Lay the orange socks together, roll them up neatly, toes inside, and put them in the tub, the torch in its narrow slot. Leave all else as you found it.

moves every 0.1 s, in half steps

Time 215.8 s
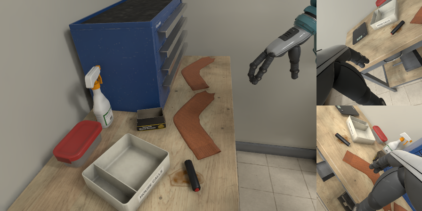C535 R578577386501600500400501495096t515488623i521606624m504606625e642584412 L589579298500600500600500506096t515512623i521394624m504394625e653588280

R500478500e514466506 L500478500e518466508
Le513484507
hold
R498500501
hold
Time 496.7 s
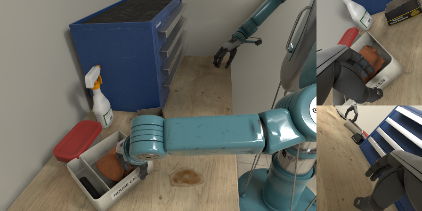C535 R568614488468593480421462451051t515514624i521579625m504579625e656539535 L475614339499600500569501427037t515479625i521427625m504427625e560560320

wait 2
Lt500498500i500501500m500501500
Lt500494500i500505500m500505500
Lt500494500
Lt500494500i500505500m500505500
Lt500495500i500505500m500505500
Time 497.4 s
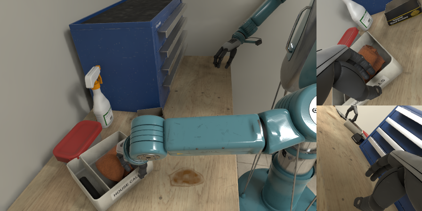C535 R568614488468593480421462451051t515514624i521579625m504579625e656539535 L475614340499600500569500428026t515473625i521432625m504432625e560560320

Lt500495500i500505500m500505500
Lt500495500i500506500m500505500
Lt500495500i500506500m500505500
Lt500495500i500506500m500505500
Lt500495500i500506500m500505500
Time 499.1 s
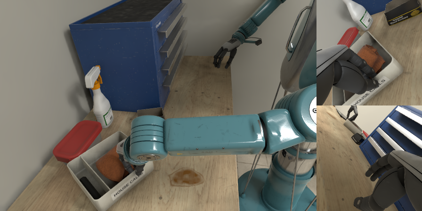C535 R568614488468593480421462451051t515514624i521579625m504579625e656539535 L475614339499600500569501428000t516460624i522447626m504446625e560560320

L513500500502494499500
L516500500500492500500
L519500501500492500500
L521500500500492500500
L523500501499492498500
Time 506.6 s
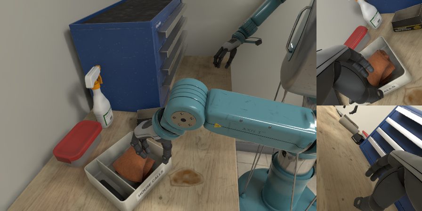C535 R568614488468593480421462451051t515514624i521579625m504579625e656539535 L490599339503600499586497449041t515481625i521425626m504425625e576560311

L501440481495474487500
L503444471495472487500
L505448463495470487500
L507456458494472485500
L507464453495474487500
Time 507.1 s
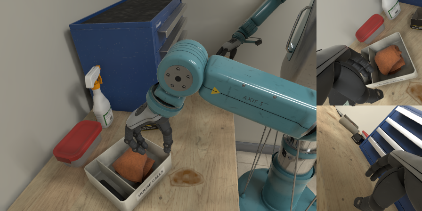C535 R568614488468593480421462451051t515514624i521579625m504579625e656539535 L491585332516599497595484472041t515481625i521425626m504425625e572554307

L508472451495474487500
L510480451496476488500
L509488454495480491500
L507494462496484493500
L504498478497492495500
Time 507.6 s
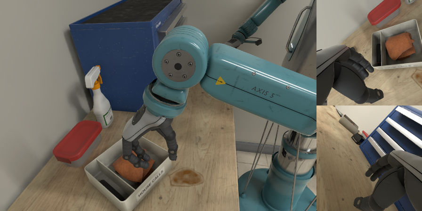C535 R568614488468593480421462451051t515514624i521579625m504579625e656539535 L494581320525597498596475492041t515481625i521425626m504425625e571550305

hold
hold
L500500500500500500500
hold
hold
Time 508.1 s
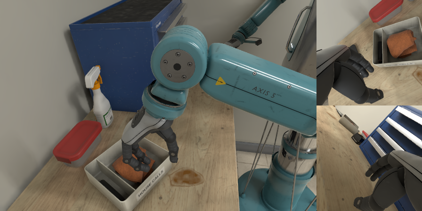C535 R568614488468593480421462451051t515514624i521579625m504579625e656539535 L494580319526597498596474493041t515481625i521425626m504425625e571550305

hold
hold
hold
hold
hold
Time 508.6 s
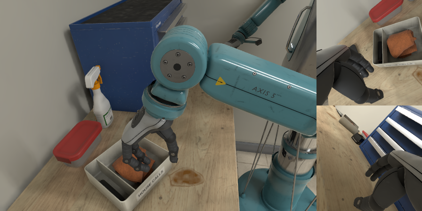C535 R568614488468593480421462451051t515514624i521579625m504579625e656539535 L494580319526597498596474493041t515481625i521425626m504425625e571550305

done
